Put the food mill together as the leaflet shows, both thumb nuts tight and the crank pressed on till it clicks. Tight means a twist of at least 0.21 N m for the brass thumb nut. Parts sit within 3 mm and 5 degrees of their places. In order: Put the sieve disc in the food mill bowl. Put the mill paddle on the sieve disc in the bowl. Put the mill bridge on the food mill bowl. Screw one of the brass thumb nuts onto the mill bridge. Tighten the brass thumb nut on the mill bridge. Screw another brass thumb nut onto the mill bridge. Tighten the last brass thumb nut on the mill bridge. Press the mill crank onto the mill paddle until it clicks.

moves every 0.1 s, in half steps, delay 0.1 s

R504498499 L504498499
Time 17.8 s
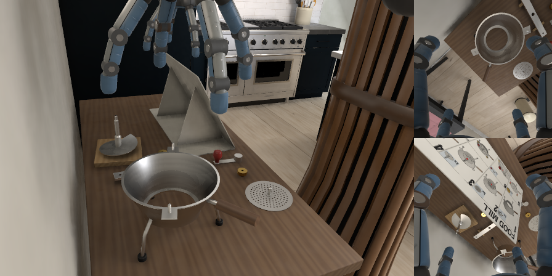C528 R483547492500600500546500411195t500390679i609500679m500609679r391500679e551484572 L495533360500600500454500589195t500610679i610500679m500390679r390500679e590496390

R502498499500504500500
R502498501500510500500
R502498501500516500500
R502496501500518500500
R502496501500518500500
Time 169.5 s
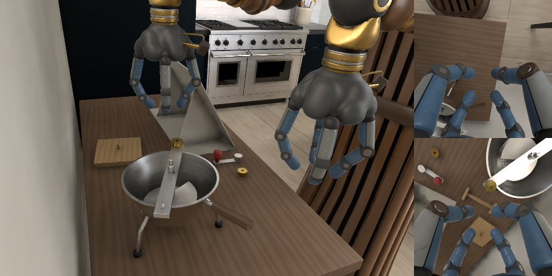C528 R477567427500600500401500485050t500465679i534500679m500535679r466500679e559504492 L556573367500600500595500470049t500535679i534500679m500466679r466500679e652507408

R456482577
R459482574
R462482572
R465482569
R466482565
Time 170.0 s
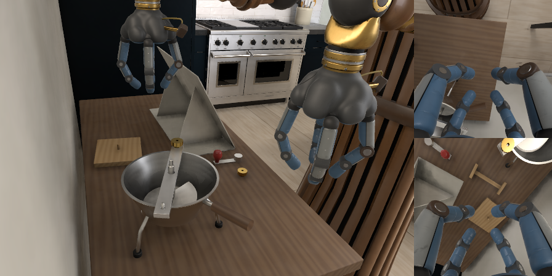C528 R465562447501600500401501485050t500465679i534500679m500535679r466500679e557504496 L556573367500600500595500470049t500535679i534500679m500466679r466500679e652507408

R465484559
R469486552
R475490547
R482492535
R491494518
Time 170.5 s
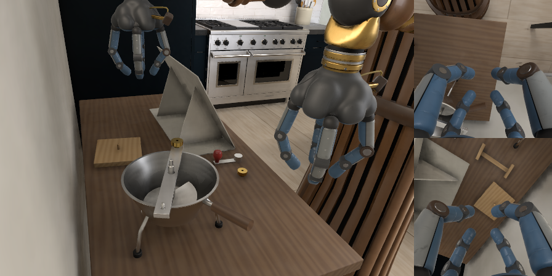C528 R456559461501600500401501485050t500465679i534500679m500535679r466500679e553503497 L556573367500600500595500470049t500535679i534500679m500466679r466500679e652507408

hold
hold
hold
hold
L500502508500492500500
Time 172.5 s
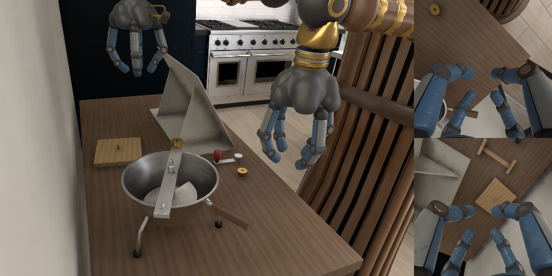C528 R455559462501600501401501485050t500465679i534500679m500535679r466500679e553503497 L549577385500600500593500537049t500535679i534500679m500466679r466500679e651507411

L491506533500466500500
L493506533500466500500
L494506536500466500500
L494506536502466501500
L492506535501466502500
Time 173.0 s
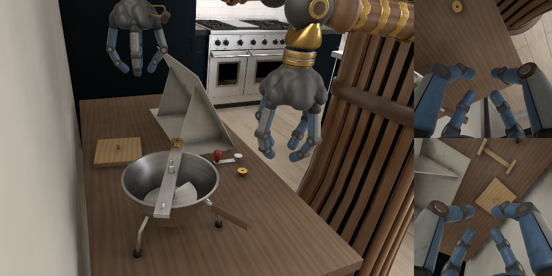C528 R455559462501600501401501485050t500465679i534500679m500535679r466500679e553503497 L546579395501600499576500565049t500535679i534500679m500466679r466500679e649507411

L492506535499464502500
L492508537500464500500
L491508539502464501500
L490506537502464501500
L491506535500462500500
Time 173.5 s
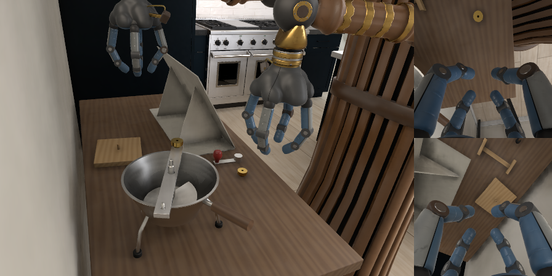C528 R455559462501600501401501485050t500465679i534500679m500535679r466500679e553503497 L543582405501600500550500587049t500535679i534500679m500466679r466500679e647507412

L491508533499462502500
L491508533499464502500
L493506533502464501500
L492508535502464501500
L492510535500464500500
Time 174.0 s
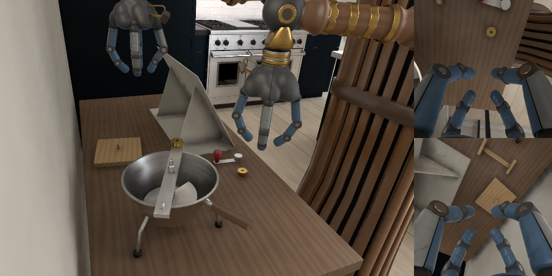C528 R455559462501600501401501485050t500465679i534500679m500535679r466500679e553503497 L540584414501600500516500599049t500535679i534500679m500466679r466500679e644508411

L493512533500464500500
L494514531501464502500
L492514529501464502500
L495516528500466500500
L496516528500466500500
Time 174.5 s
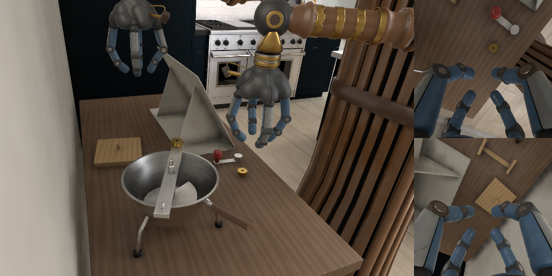C528 R455559463501600501401501485050t500465679i534500679m500535679r466500679e553503497 L537588423501600500481500598049t500535679i534500679m500466679r466500679e640508411

L498520529501466502500
L497520526501468502500
L496518522500468500500
L494518521500470500500
L499520518502472501500
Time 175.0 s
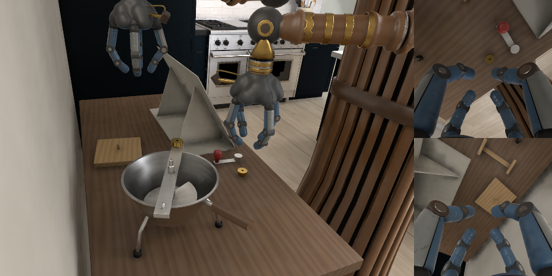C528 R455559463501600501401501485050t500465679i534500679m500535679r466500679e553503497 L536594430501600499451501587049t500535679i534500679m500466679r466500679e636508409

L502522515502476501500
L501522513501486502500
L499522510
L500522506
L501522504500500500500
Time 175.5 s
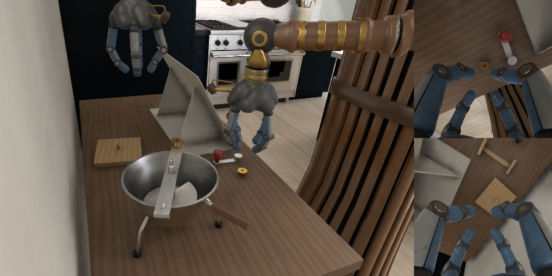C528 R455559463501600501401501485050t500465679i534500679m500535679r466500679e553503497 L535600434500600500439500580049t500535679i534500679m500466679r466500679e634508409

L503522503
L504522501
L504522499
L502520499
L502518499
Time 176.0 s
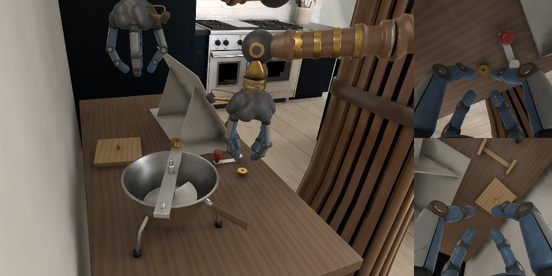C528 R455559463501600500401501485050t500465679i534500679m500535679r466500679e553503497 L535607434501600500439501579049t500535679i534500679m500466679r466500679e631508408

L502514499
L504508499
hold
hold
L502498499
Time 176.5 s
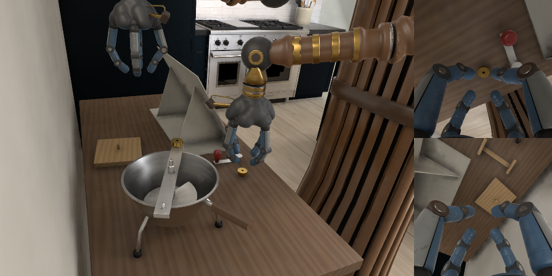C528 R455559463501600501401501485050t500465679i534500679m500535679r466500679e553503497 L535609434501600500439500580049t500535679i534500679m500466679r466500679e631508408

hold
hold
L502506501i499500500m500501500r501500500
L501514502t500496498i493500497m500507497r507500497
L501520502t500498500i498500500m500502500r502500500
L501524502t500497500i496500499m500504499r504500499
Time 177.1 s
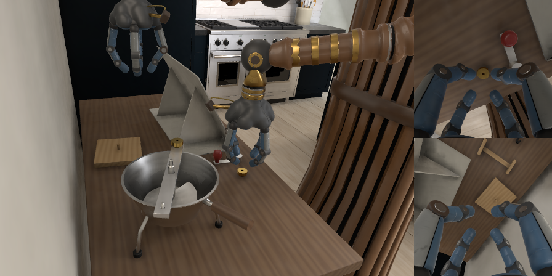C528 R455559463501600501401501485050t500465679i534500679m500535679r466500679e553503497 L535612434501600500439500580043t500532678i530500677m500470677r469500677e629508407

L500528500t500493497i490500496m500510496r510500496
L500530500t500501500i501500500m500499500r499500500
L502530501t500497499i496500499m500504499r504500499
L502528501t500503502i506500503m500494503r494500503
L502522501t500500501i500500501m500500501r500500501
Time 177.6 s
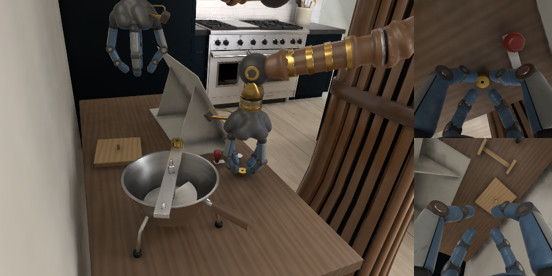C528 R455559463501600501401501485050t500465679i534500679m500535679r466500679e553503497 L535621435501600500439501579037t500529677i527500677m500473677r473500677e625507406

L504516501t500503502i505500502m500495502r495500502
L504508499r497500501
L502502499
hold
Lt500497500i498500500m500502500r502500500
Lt500491500i492500500m500508500r508500500
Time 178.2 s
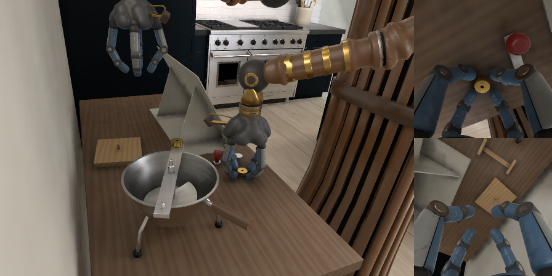C528 R455559463501600500401501485050t500465679i534500679m500535679r466500679e553503497 L535623435500600500439500580043t500531679i531500679m500469679r469500678e624507405

Lt500497499i497500499m500503499r503500499
Lt500491496i487500494m500514494r513500494
Lt500484492i477500488m500524488r523500488
Lt500479489i471500484m500529483r529500484
Li476500486m500524486r524500486
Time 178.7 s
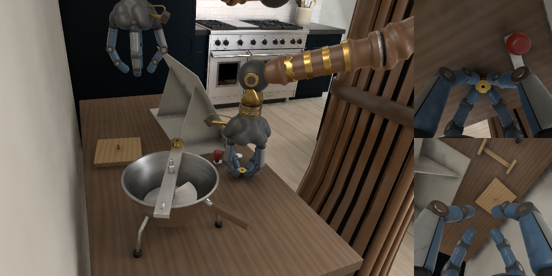C528 R455559463501600500401501485050t500465679i534500679m500535679r466500679e553503497 L535623435501600500439500579021t500521676i521500675m500480675r480500675e624507405

hold
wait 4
L502492501
L502484501
L502478499
L504476499
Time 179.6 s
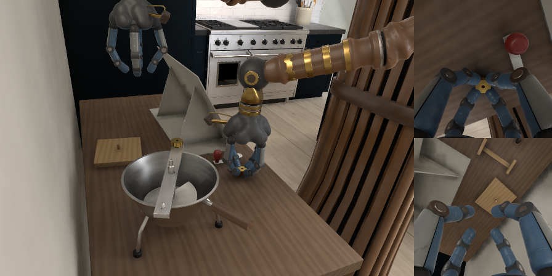C528 R455559463501600500401501485050t500465679i534500679m500535679r466500679e553503497 L535621435500600500439500580021t500521676i520500675m500480675r480500675e625507406

L504476499
L501476498
L501478498
L502482501
hold
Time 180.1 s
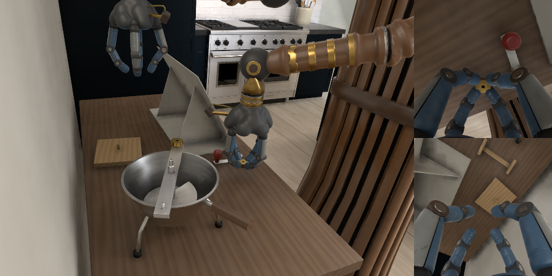C528 R455559463501600500401501485050t500465679i534500679m500535679r466500679e553503497 L535615435500600500439500580021t500521676i520500675m500480675r480500675e628508407

hold
hold
hold
L496482491500496500500
L490466483500494500500
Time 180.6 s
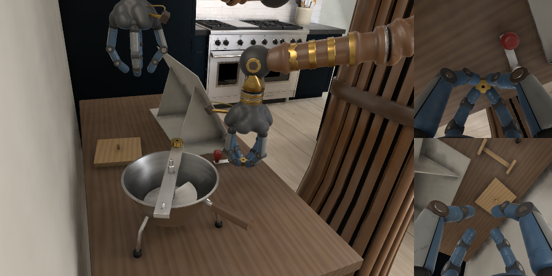C528 R455559463501600500401501485050t500465679i534500679m500535679r466500679e553503497 L534613434501600500438500579021t500521676i520500675m500480675r480500675e628508407

L489458478500492500500
L490456475500490500500
L487452472500490500500
L486450469500488500500
L486446467498488499500
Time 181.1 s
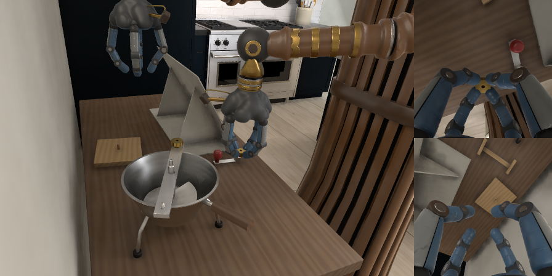C528 R455559463501600500401501485050t500465679i534500679m500535679r466500679e553503497 L530601427500600501431500573021t500521676i520500675m500480675r480500675e630508407

L487440465498488499500
L485438465500486500500
L481440462500484500500
L480446453500484500500
L477454446501486498500
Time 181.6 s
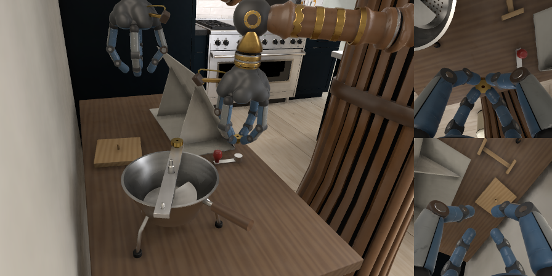C528 R455559463501600500401501485050t500465679i534500679m500535679r466500679e553503497 L525585417499600500422499563021t500521676i520500675m500480675r480500675e629508406

L473462441499486498500
L468466433498484499500
L466472428500484500500
L464478426500484500500
L465480424500484500500
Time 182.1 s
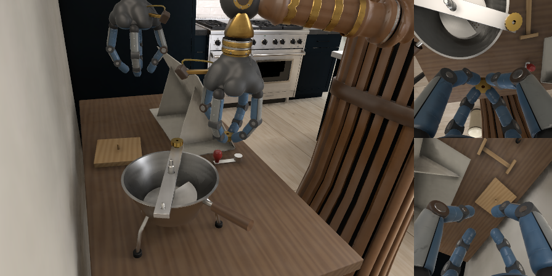C528 R455559462501600501401501485050t500465679i534500679m500535679r466500679e553503497 L516577398500600500414500551021t500521676i520500675m500480675r480500675e621507400

L466478427500484500500
L462480425498484499500
L462484425498486499500
L461488431499486502500
L459494439499486502500
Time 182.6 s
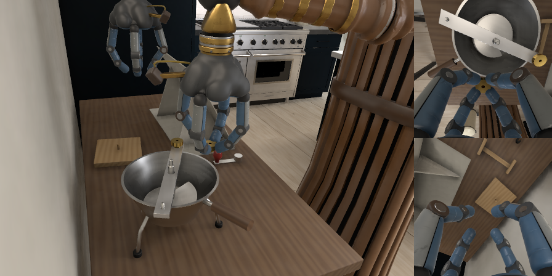C528 R455559462501600501401501485050t500465679i534500679m500535679r466500679e553503497 L506572378501600500407500538021t500521676i520500675m500480675r480500675e609504391

L459498443500486500500
L459500443500486500500
L460504448499488502500
L464506451499488502500
L469508454499488502500
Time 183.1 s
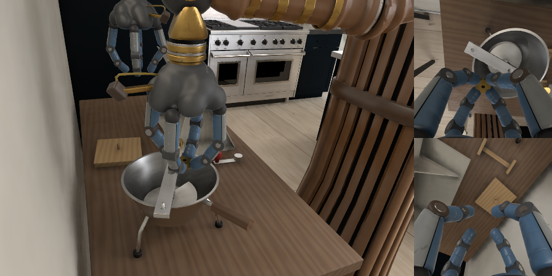C528 R455559462501600501401501485050t500465679i534500679m500535679r466500679e553503497 L495574363501600501403501526021t500521676i520500675m500480675r480500675e596498383

L472506459499490502500
L476506465499492502500
L479504471499494502500
L490502485498496501500
L499498496
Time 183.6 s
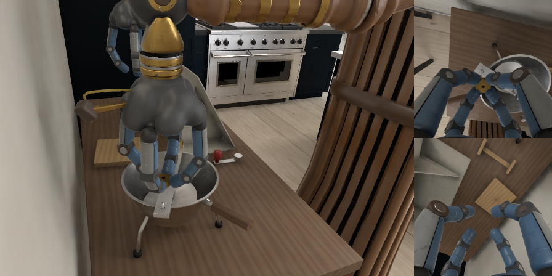C528 R455559462501600501401501485050t500465679i534500679m500535679r466500679e553503497 L488576354501600500402501519021t500521676i520500675m500480675r480500675e589494379

hold
hold
L504502501i476499485
L502510501502500501500
L504514499
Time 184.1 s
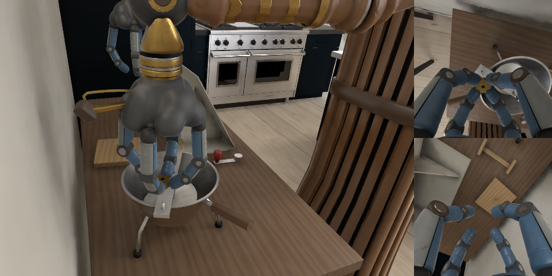C528 R455559462501600501401501485050t500465679i534500679m500535679r466500679e553503497 L488577354500600500402500518021t500521676i520500675m500480675r480500675e589494379

L504514499
L504514499
L502516501
L504516501
L502514501
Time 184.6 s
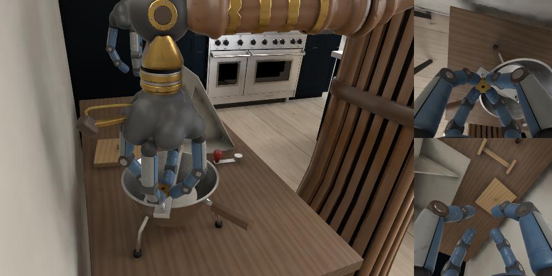C528 R455559462501600501401501485050t500465679i534500679m500535679r466500679e553503497 L488582354500600501402500518021t500521676i520500675m500480675r480500675e588494379

L502512499
L502508499
hold
hold
L504498501
hold
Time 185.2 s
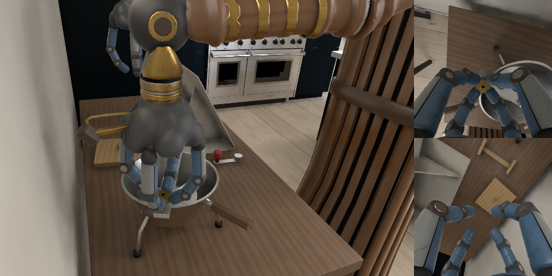C528 R455559462501600501401501485050t500465679i534500679m500535679r466500679e553503497 L488584354500600501402500518021t500521676i520500675m500480675r480500675e588493379

hold
L502500501
L499500502
L499502502
L502502501
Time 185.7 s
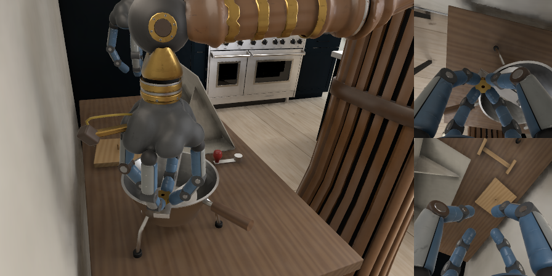C528 R455559462501600501401501485050t500465679i534500679m500535679r466500679e553503497 L488585354500600501402500518021t500521676i520500675m500480675r480500675e587493379

L502504499
L502504499
L504504501
L505504504
L503504503
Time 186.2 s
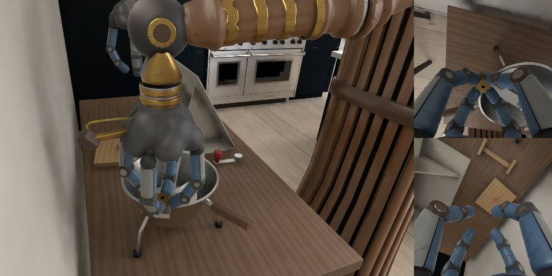C528 R455559462501600501401501485050t500465679i534500679m500535679r466500679e553503497 L488586354500600501402500518021t500520676i520500675m500480676r480500675e587493379

L501504502
hold
hold
hold
L503502503500524500500
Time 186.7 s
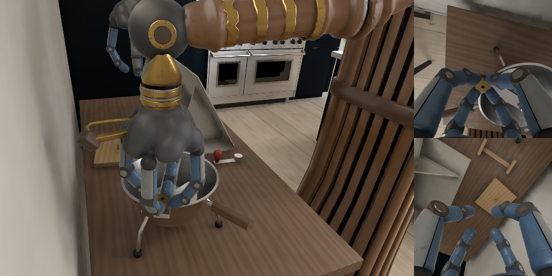C528 R455559462501600501401501485050t500465679i534500679m500535679r466500679e553503497 L488587354500600500402500518020t500520676i520500675m500480676r480500675e587493379

L503502503500552500500
L503502503500576500500
L501502502500592500500e493490479
L501502502500600500500t500485491i476501485r524500485
L503502503500602500500
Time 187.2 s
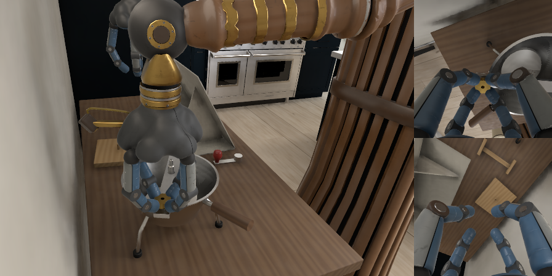C528 R455558462501600501401501485050t500465679i534500679m500535679r466500679e553503497 L487587354500600500446500584020t500520676i520499675m500480676r480500675e587492376

L501502502502600501500
L501502502502600501500
L501502504500602500500
L503502505500602500500e492486477
L503502505500600500500
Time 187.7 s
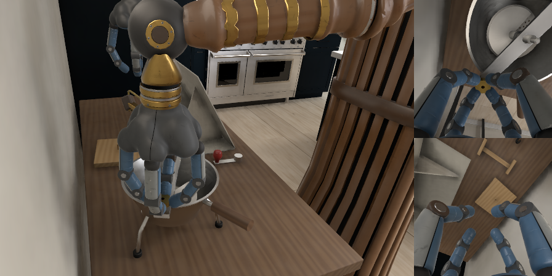C528 R455558462501600501401501485050t500465679i534500679m500535679r466500679e553503497 L487587354500600500528500596020t500520676i520499675m500480676r480500675e588491371

L503502503500600500500
L503502503502602501500
L503502503502602501500
L501502502500602500500
L501502502500600500500e488484474
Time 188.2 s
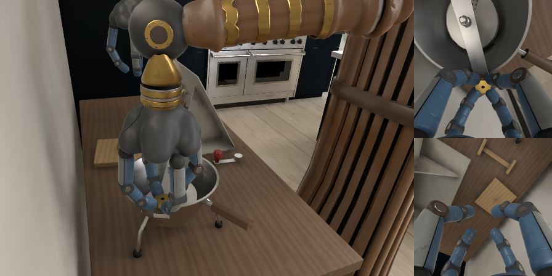C528 R455558462501600501401501485050t500465679i534500679m500535679r466500679e553503497 L487587354500600500594500533020t500520676i520500675m500480676r480500675e588489367

L501500502500600500500
L501500502500602500500
L501500502502602501500
L502500501502600501500
L502502501500600500500
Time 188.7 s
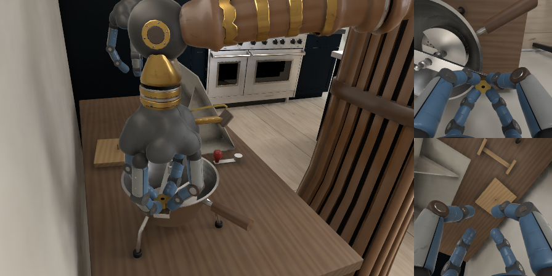C528 R455558462501600501401501485050t500465679i534500679m500535679r466500679e553503497 L487587355500600500582501443020t500520676i520500675m500480676r480500675e588487361

L502502501500602500500e484480475
L502500501500602500500
L502500501500600500500
L504500501502600501500
L503500503502602501500
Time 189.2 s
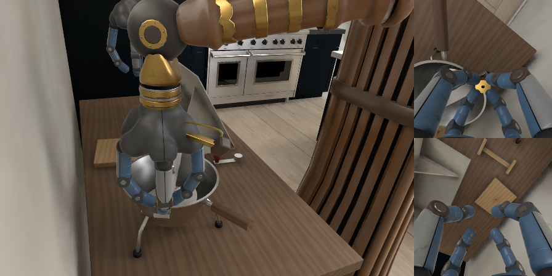C528 R455559462501600501401501485050t500465679i534500679m500535679r466500679e553503497 L487587355500600500502500400020t500520676i520500675m500480676r480500675e587483355

L503500503500602500500e485476477
L504500501500600500500
L504500501502600501500
L504500501502588501500
L504500501500570500500
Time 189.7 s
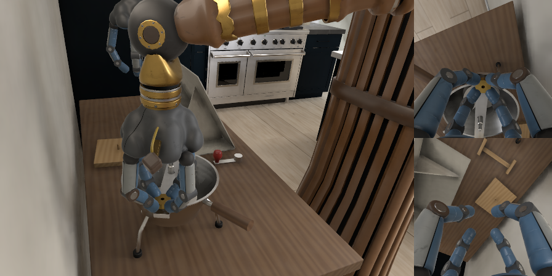C528 R455559462501600501401501485050t500465679i534500679m500535679r466500679e553503497 L488587355500600500422500438020t500520676i520500675m500480676r480500675e585479349

L504502501500542500500i476501485r524498485
L502502501500516500500
Lm501524484
hold
Lt500487493i478501487m501522487r522499487
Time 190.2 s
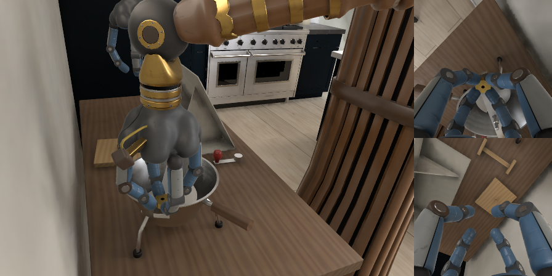C528 R455558462501600501401501485050t500465679i534500679m500535679r466500679e553503497 L488587355500600500411500454021t500520676i520500675m500480676r480500675e585478348

Lt500494497i490500495m500510495r510500495
Lt500501500i500499500m499500500r500500501
Li501500500m500499500r499500500
L504502501t500502500i501500500m500499500r498500500
Li501500499m500498499r498500499
Lt500504500i503500500m500497500r497500500
Lt500507501i508500501m500492501r493500501
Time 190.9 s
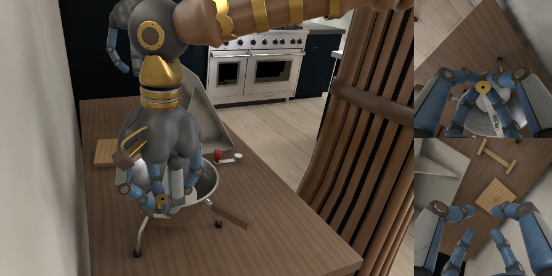C528 R455559462501600501401501485050t500465679i534500679m500535679r466500679e553503497 L488587355500600500411500454027t500524677i523500676m500477676r477500676e585478348

Lt500507501i509500502m500492502r492500502
Lt500505501i506500502m500493502r493500502
Lt500503501i503500502r496500502
L502494501t500502501
L501488502i501500501
